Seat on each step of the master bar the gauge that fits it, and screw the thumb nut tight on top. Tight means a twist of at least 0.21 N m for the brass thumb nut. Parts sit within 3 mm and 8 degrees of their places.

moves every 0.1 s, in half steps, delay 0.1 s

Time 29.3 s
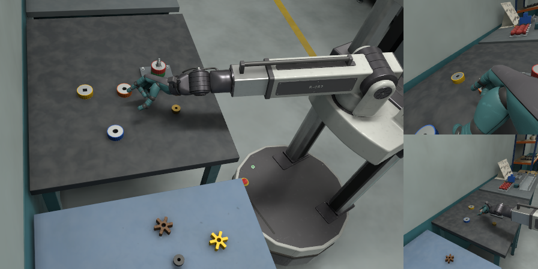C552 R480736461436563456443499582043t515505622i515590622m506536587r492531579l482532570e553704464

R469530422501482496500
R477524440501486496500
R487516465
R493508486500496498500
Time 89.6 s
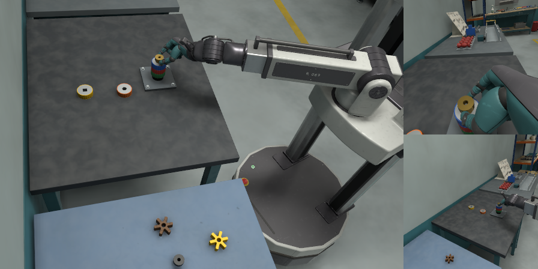C552 R499726511430571493491501600007t512527621i516566623m507533570r492529564l483531556e563692485

R493502495502530500500
R493502496500528500500
R493502496500520500500
hold
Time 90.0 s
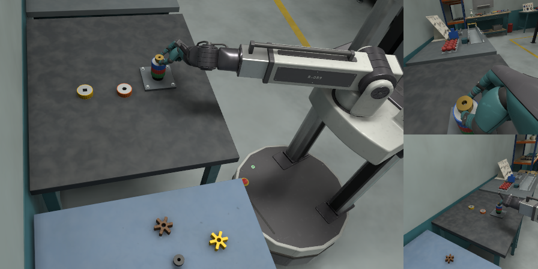C552 R500726511430571507510500599006t512527620i516565622m507533570r492529564l483531556e559692480

hold
R490500500t511527489i505472490
Rt504510498i501490498r500500499
R492498500t501500500i501500500r500499500
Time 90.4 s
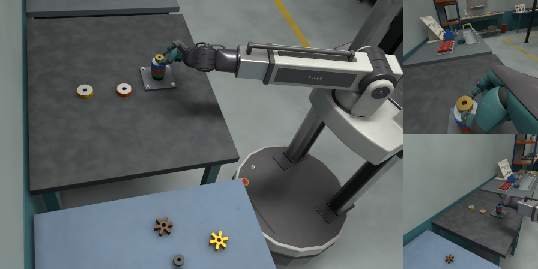C552 R500726511430571508512500599007t511527620i515566622m507533570r492529564l483531556e558692479

R494494501t501499500i501500500r499500500
R507486497502506502500i501500500r500501500
R525474495503512507500t502500500i500501500
R547460491504518511500t502498500i500503500m500500501
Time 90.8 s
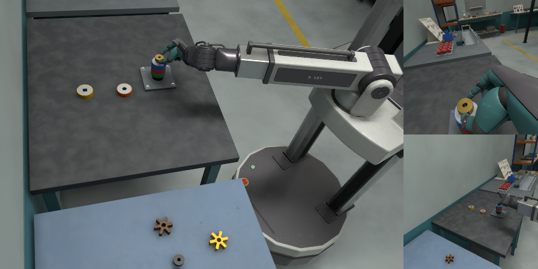C552 R502723511429569512516500599010t511525621i516567623m507533570r493529564l483531557e560690478

R560450487503522515500t501493500i499508500m500500503r500500503l500500502
R564446486505524515500t502490501i499512501m499501510r499500503l500500508
R560448487505524515500t502489501i499513500m499501506r499501510l500499508
R545460491504520513500t502489501i500513499m499503510l500500506
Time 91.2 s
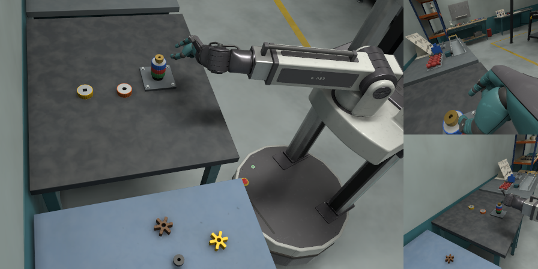C552 R514712509425561525532500595026t514516622i515580623m507533577r492529570l482531562e570684472

R530472492502514509500t501489501i500511499m500502507r499501507
R515486497t501493500m500502507l500501502
Ri500502500r500501503l500501506
Rm500501502
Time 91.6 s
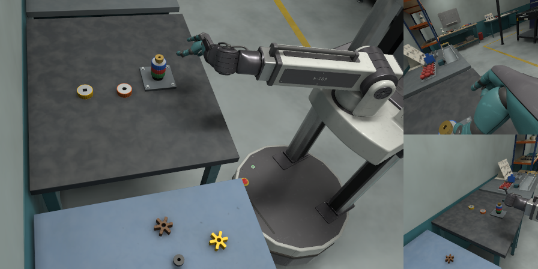C552 R519708508424557531537500593042t515506622i515590622m506536585r491531577l482531567e573682470

hold
R496502499500498500500t500501500i500498500
R489508502500488500500t500505500i500495501m500500501
R480514506500478500500t500508500i500492501
R467518510500470500500t500510500i500490500
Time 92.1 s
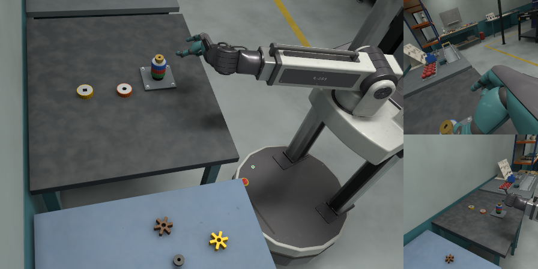C552 R517709509423558526532500595038t515508622i515586623m507536587r492531579l482532570e574684472

R459522510500466500500i500494500
R455522509500464500500t500505500i500497500
R459522512500464500500t500498500i500495500m500500499r500500499l500501500
R465522513500464500500t501510498i502481498m500499497r500499496l500500498
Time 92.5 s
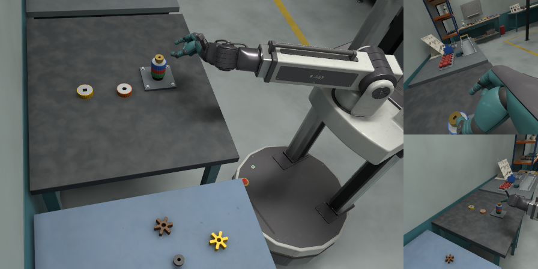C552 R509713510419558507509500600025t515517622i515578623m507536587r492531579l482532570e574687480

R469522514500464500500t500497500i500499500m499500500r500500499l500501501
R475522513500462500500t499500500i499506500m500500501
R480524510500462500500t499498501
R482530507500466500500l500500501
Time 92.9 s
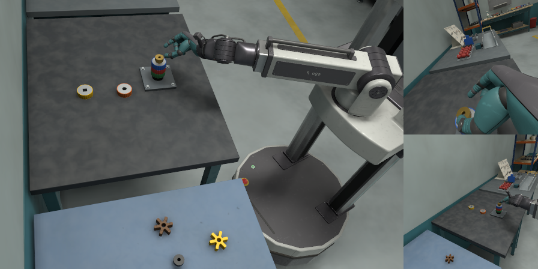C552 R503718512420558486483500599023t515517622i515575623m506536587r492531578l482532570e575691491

R483536503500470500500
R480536498500480500500
R479530494
R485520495
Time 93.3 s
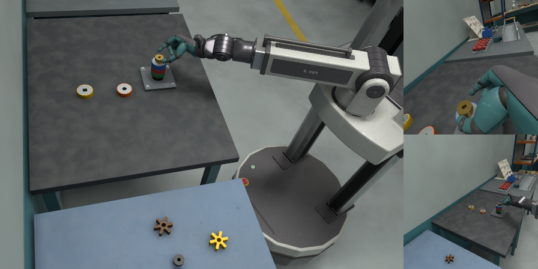C552 R499725512423558472466500594023t515518622i515577623m507536587r492532578l482532570e573697497

R495508497500498500500
hold
hold
R498500500500502500500t500503500i500498500
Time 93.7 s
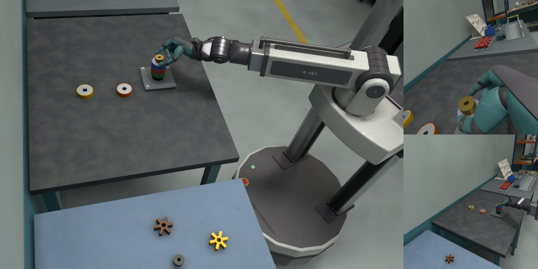C552 R498727511423557471465500594023t515518622i515577623m507536587r492532578l482532571e573698497

R498500500500504500500t500506500i500495500
Rt500509500i500492500
R500500498500504500500t500510500i500490500
R500502498500504500500t500499499i500490499
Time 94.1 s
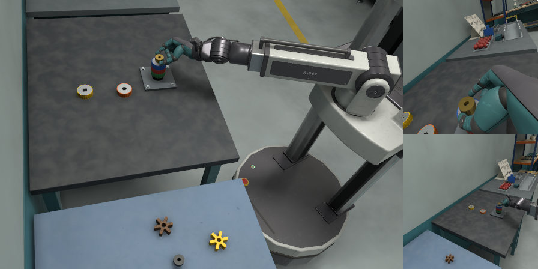C552 R498726511423557473467500594015t515523623i515571623m507536587r492532578l482532571e573698496

R498502500500506500500t500502499i500497500
R498502498500512500500t501517494i502487497m500499498r500499498l501500498
R499500496500518500500t503533488i504474492m500498496r500499496l501499496
R499500494500522498500t505541480i507465485m500498496r500499496l502499496
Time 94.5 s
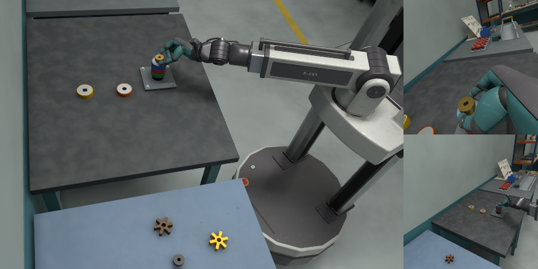C552 R498727511421557478473500596011t515525622i515566623m507535586r492531577l482532569e572698493

R499500496500528498500t506539482i507464485m500498496r500499496l502499496
R499500496502530500500t506539481i507463484m500498496r500499496l502500496
R501500496502530500500t507538482m500498496r500499496l501499496
R500500498500524500500m500499496r500499496l501499496
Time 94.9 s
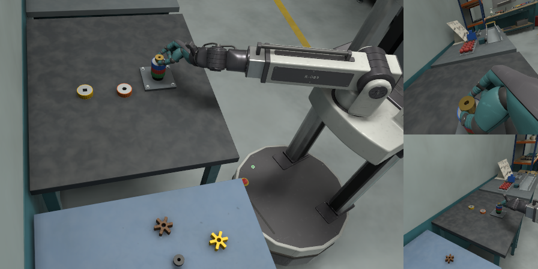C552 R499727511418558493492500600008t513527621i516566623m507533581r492530573l484531563e568698485

R498500500500496500500m500499496r500499496l500499496
Rm500499496r500499496
Rm500499496r500499496
Rm500500496r500500496l500501499
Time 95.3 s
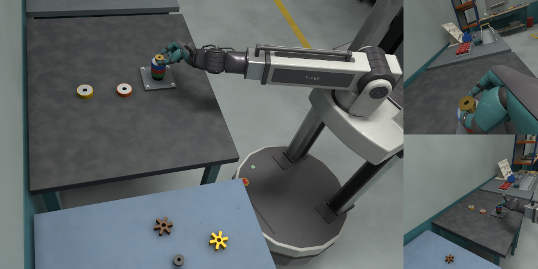C552 R499727511418558493492500600007t514527621i516566623m507531575r492528568l483530559e568698486

hold
Rt506530488i505471490r500500498
Rt502511497i501490498m500500501r500499500l500500501
R498498500t500499500i501500500r500500501l500499501
R498496500i501500500r500500501
R498492500i501500500
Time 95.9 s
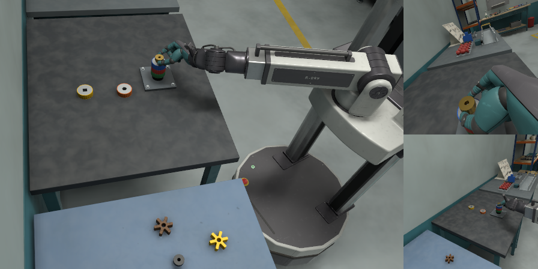C552 R499726511419558493492500600011t513524622i516568623m507532574r492528567l483530558e568697486

R500476498t501500500i500501500
R502458498t501498499i500503500
R506436499t502493499i500508500m500501503r500500503l500500502
R506420499t501491500i499511500m500502507r500500504l500500505
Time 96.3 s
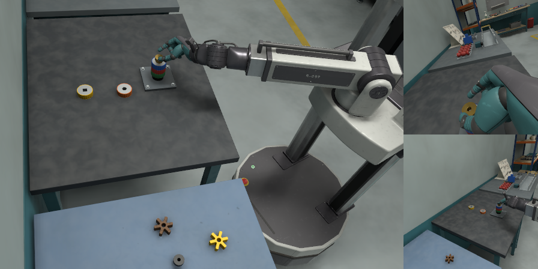C552 R499718511419558494492500600015t514522621i516572623m507532574r492528568l483530559e569691486

R506412499t501490501i499512500m500501505r499503506l500502509
R504416499t500490501i499512500m499503508r499503507l500502508
R504434499t500490501i500511499m499503507l500502506
R502454498m500501503r500501503
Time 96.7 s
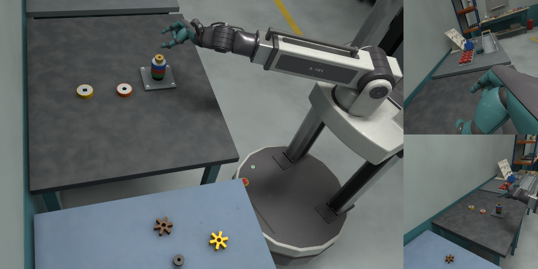C552 R501701511419558494492500600037t514509622i515588622m506535584r491531577l482531568e570677486

R500476498i500502500m500501503l500501502
Rl500501502
hold
hold
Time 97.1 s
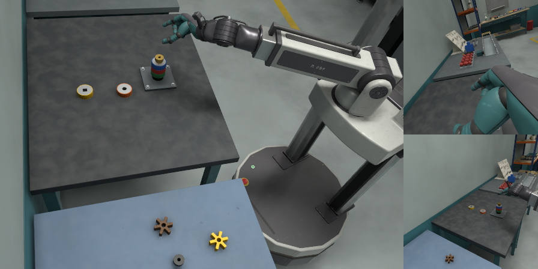C552 R501698511419558494492500600043t514505622i515590622m506536587r492532578l482532570e571675486

Rl500500501
hold
hold
hold
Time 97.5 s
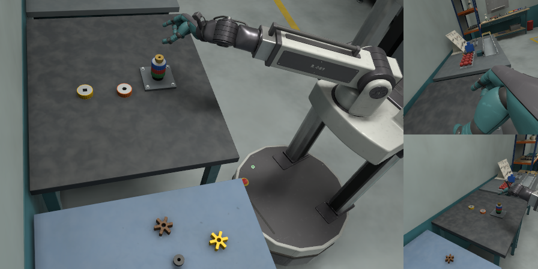C552 R501698511418558494492500600043t514505622i515590622m506536587r492532578l482532570e571675486

hold
hold
hold
hold
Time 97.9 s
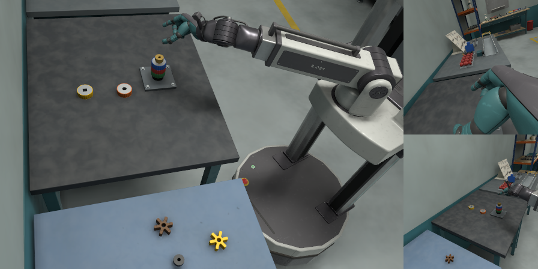C552 R501698511418558494492500600043t514505622i515590622m506536587r492532578l482532570e571675486

done
